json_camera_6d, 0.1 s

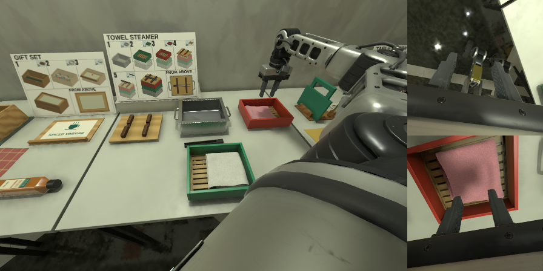R 291 -192 625, 0 70 72, -100 7 -7, 40. L -390 177 140, 0 69 72, 60 -58 55, 55. Base. Head -40 46. Camera 456, 0 -70 -72
{"right": {"position": [0.291, -0.192, 0.625], "rotation": [0.097, 0.713, -0.695, -0.995, 0.067, -0.070], "gripper": 0.040}, "left": {"position": [-0.390, 0.177, 0.140], "rotation": [-0.800, -0.431, 0.417, 0.600, -0.576, 0.555], "gripper": 0.055}, "base": [0.000, 0.000, 0.000], "head": [-0.699, 0.800]}

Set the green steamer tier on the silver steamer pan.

{"right": {"position": [0.284, -0.189, 0.620], "rotation": [0.097, 0.713, -0.695, -0.995, 0.067, -0.070], "gripper": 0.040}, "left": {"position": [-0.390, 0.177, 0.140], "rotation": [-0.800, -0.431, 0.417, 0.600, -0.576, 0.555], "gripper": 0.055}, "base": [0.000, 0.000, 0.000], "head": [-0.698, 0.801]}
